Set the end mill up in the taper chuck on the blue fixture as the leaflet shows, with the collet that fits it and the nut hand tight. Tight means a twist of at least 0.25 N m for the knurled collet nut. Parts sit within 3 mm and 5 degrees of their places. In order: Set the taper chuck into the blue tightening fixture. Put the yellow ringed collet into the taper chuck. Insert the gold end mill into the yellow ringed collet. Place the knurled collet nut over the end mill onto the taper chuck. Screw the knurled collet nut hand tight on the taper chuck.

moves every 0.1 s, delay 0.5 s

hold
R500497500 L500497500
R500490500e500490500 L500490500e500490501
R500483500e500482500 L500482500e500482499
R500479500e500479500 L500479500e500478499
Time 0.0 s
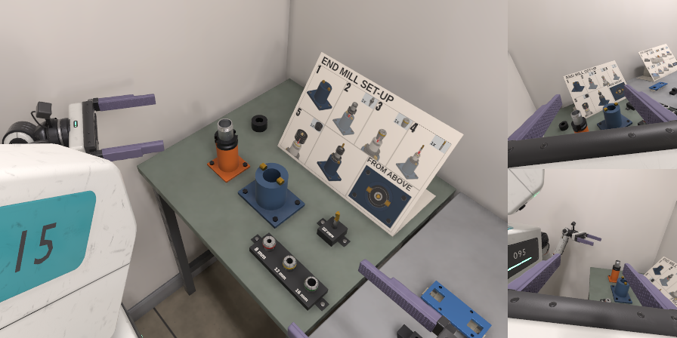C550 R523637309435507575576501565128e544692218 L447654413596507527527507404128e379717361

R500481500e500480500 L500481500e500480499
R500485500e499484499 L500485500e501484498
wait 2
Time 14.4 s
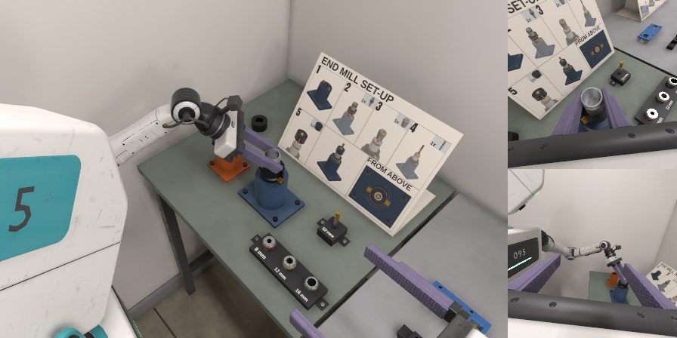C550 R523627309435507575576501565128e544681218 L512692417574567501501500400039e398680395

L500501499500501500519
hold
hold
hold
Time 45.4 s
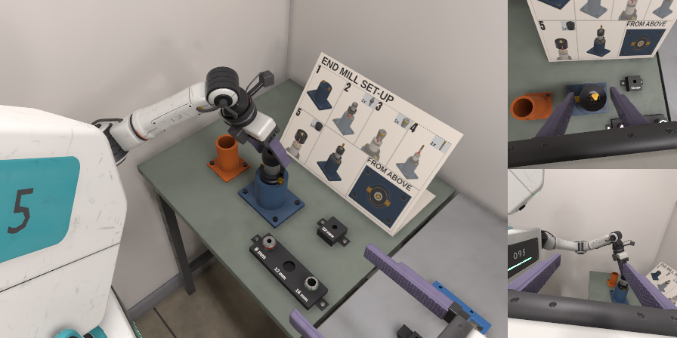C550 R523627309435507575576501565128e544681218 L509687417535592516574483435072e417663402

L499501500494458506500
L500499500496464505500e513491496
Re498499498 L500499499497474503500e507488497
L500501499499483502500
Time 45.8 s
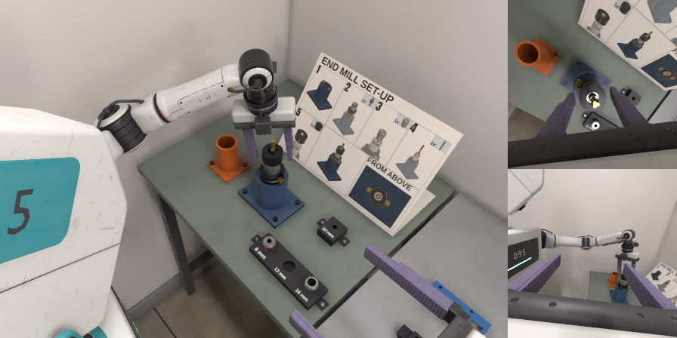C550 R523626309435507575576501565128e544681218 L508687417513599506599487500072e430650402

L499501501500490502500
hold
L500500500500500500500
hold
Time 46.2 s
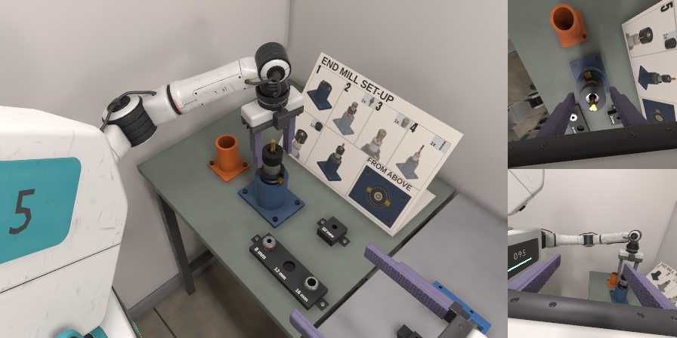C550 R523626309435507575576501566128e544681218 L508687417502600501583498556072e437643400

hold
L500500500500500500460
L500500500500500500460
L500500500500500500460
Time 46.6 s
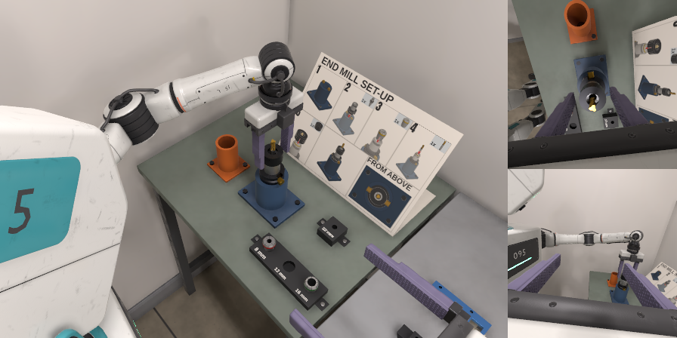C550 R523627309435507575576501566128e544681218 L508688417499600500575500566072e438640400

L500500500500500500460
L500500500500500500490
L500500500500500500490
L500500500500513500490
L500500500500535500500
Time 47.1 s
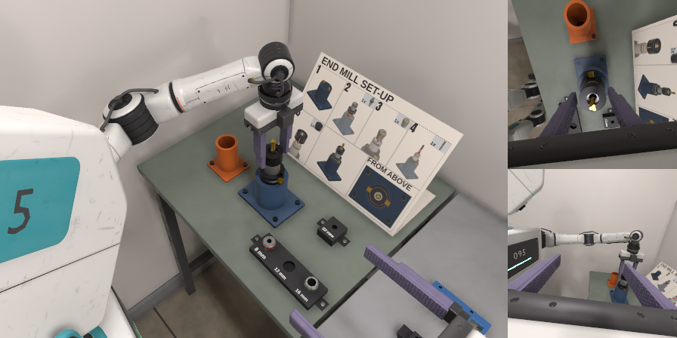C550 R523627309435507575576501565128e544681218 L508688417500600500576500566053e438641400

L500500500500549500500
L500500500500554500500
L500500500500555500500
L500500500500555500500
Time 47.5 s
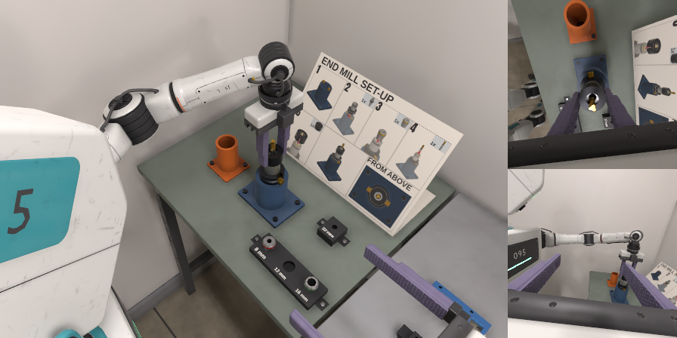C550 R523627309435507575576501565128e544681218 L508688417500600500577500564049e438641400

L500500500500555500500
L500500500500555500500
L500500500500555500500
L500500500500554500500
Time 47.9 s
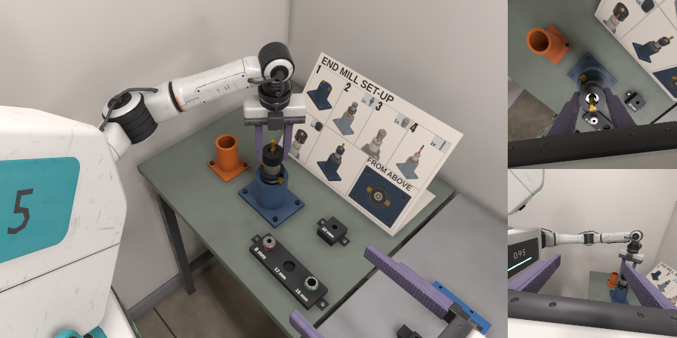C550 R523627309435507575576501565128e544681218 L508688417500600500600500495049e438640400

L500500500500554500500
L500500499500555500500
L500500499500555500500
L500500499500555501500
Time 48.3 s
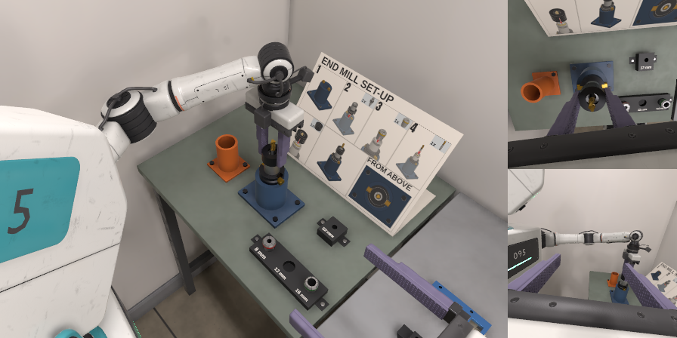C550 R523627309435507575576501565128e544681218 L508688417500600500563500423049e437639400

L500500499500555501500
L500500499500555500500
L500500499500555500500
L500500499500555500500
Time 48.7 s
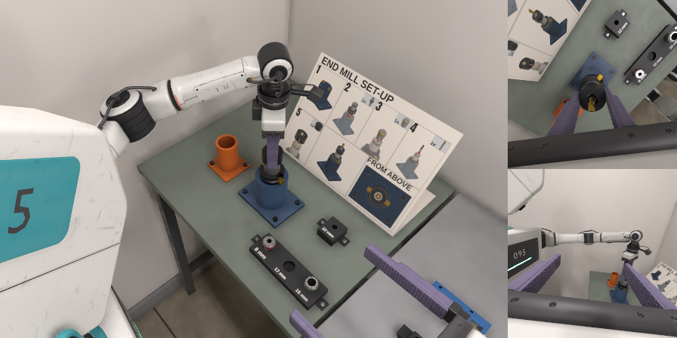C550 R523627309435507575576501565128e544681218 L508688417500600500486500401049e437639400

L500500499500555500500
L500500499500555500500
L500500499500555500500
L500500499500555500500
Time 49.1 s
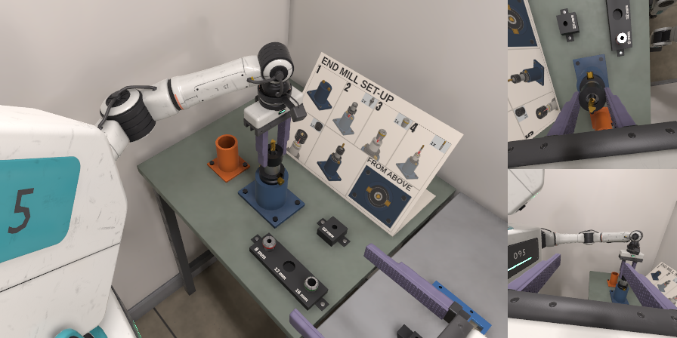C550 R523627309435507575576501565128e544681218 L508688417500600500412500453049e437638400

L500500499500554501500
L500500499500554501500
L500500499500541500510
L499500499500516500509
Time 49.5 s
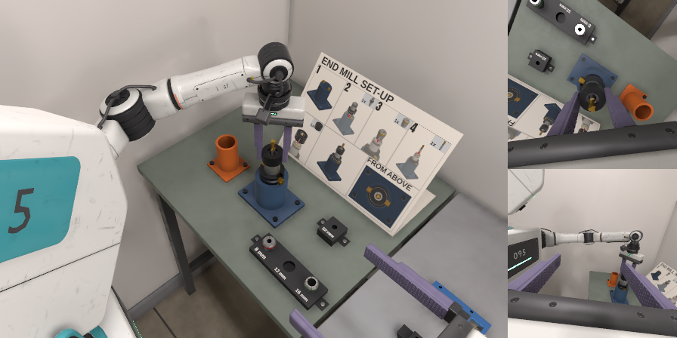C550 R523627309435507575576501565128e544681218 L508688417500600500403500524049e437638400

L499500499500488501500
L500500500500463501500
L500500500500449500500
L500500500500445500500
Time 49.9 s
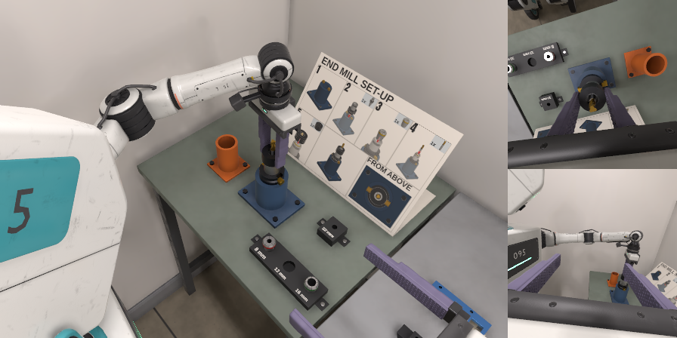C550 R523627309435507575576501566128e544681218 L508688417500600500450500586049e437638400

L500500501500445500500
L500500500500445500500
L500500500500445500500
L500500500500446500500
